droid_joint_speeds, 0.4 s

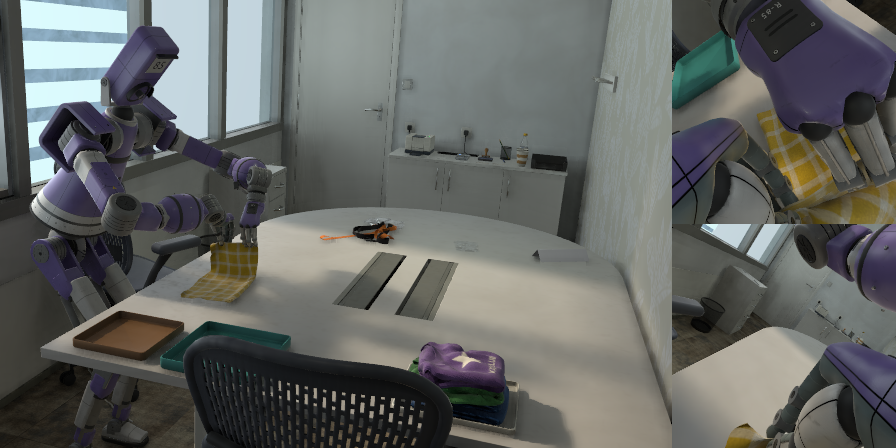R joints 77 30 -75 99 97 -44 -49, 400 88 123, -4 34 -94, -11 93 34, 0, tips 15 39 125, 21 51 126, 3 48 126, -13 47 122. L joints 82 38 -65 94 78 -73 -34, 492 99 125, -3 20 -98, -14 97 20, 0, tips 16 -41 122, 21 -56 125, 4 -56 124, -12 -53 122. Torso joints 437. Base. Camera 1363 -1909 782, -26 93 -26, 96 29 6

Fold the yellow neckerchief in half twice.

[0.00, -0.01, -0.01, 0.00, -0.01, 0.00, 0.01, 1.00, 0.000, 0.000, 0.000, 0.000, 0.000, 0.000, 0.000, 0.000, 0.000, 0.000, 0.000, 0.000, 0.00, 0.01, 0.00, 0.00, 0.01, 0.00, -0.01, 1.00, 0.000, 0.000, 0.000, 0.000, 0.000, 0.000, 0.000, 0.000, 0.000, 0.000, 0.000, 0.000, 0.000, 0.008, -0.118, 0.005]
